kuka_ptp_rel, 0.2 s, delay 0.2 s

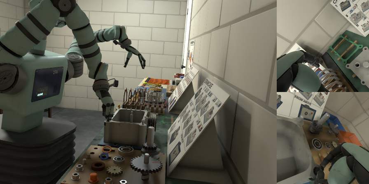R joints 156 18 -127 117 131 -70 168, 398 -36 961, 0 0 -100, 65 -76 0, 2, tips 13 27 90, 16 46 92, 5 38 53. L joints 88 136 -57 128 130 -79 54, 352 424 1132, 0 0 -100, -99 -16 0, 81, tips 13 10 103, 18 -89 104, 3 -90 105. Torso joints 201. Camera 741 -872 1241, -26 95 -18, 96 28 6

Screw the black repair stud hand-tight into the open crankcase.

R: PTP_REL {A1 -0.03, A2 -0.10, A3 0.01, A4 -0.06, A5 0.00, A6 0.03, A7 0.04}
R: GRIP(9.7)
R: SET_thumb({thumb_x -0.2, thumb_y -4.9, thumb_z 0.1})
R: SET_index({index_x -1.1, index_y 7.2, index_z -0.7})
R: SET_middle({middle_x 0.0, middle_y -0.6, middle_z 1.7})
